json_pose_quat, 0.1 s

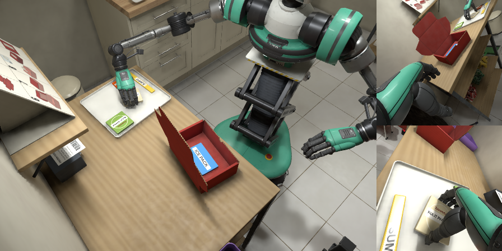R 531 -463 841, -1 0 -100, 54 84 0, 86, tips 15 -8 124, 21 92 126, 4 93 125, -13 94 122, -27 92 108. L 432 333 988, 17 -19 -97, -62 75 -25, 83, tips 15 2 124, 21 -96 126, 4 -95 126, -12 -96 121, -28 -97 106. Base. Camera 1070 293 1785, -47 -38 -80, -60 80 -3
{"right": {"position": [0.531, -0.463, 0.841], "rotation": [0.002, -0.283, -0.959, 0.001], "gripper": 0.086, "thumb": [0.015, -0.008, 0.124], "index": [0.021, 0.092, 0.126], "middle": [0.004, 0.093, 0.125], "ring": [-0.013, 0.094, 0.122], "little": [-0.027, 0.092, 0.108]}, "left": {"position": [0.432, 0.333, 0.988], "rotation": [0.048, -0.336, 0.933, -0.117], "gripper": 0.083, "thumb": [0.015, 0.002, 0.124], "index": [0.021, -0.096, 0.126], "middle": [0.004, -0.095, 0.126], "ring": [-0.012, -0.096, 0.121], "little": [-0.028, -0.097, 0.106]}, "base": [0.000, 0.000, 0.000]}

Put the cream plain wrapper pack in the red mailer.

{"right": {"rotation": [0.003, -0.282, -0.959, -0.001], "gripper": 0.071, "thumb": [0.016, 0.009, 0.127], "index": [0.020, 0.084, 0.126], "middle": [0.004, 0.089, 0.125], "ring": [-0.013, 0.093, 0.122], "little": [-0.028, 0.089, 0.109]}, "left": {"position": [0.433, 0.333, 0.988], "thumb": [0.015, 0.003, 0.124]}, "base": [0.000, 0.000, 0.001]}
